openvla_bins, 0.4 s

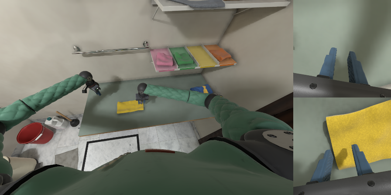R -50 50 936, -10 58 81, -98 7 -17, 37. L -443 -35 902, 5 57 82, -85 -41 34, 22. Base. Head -9 54. Camera 1603, 0 -58 -82

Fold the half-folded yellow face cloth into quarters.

131 140 144 128 127 129 98 128 128 128 128 128 128 52 128 128 128 128 128
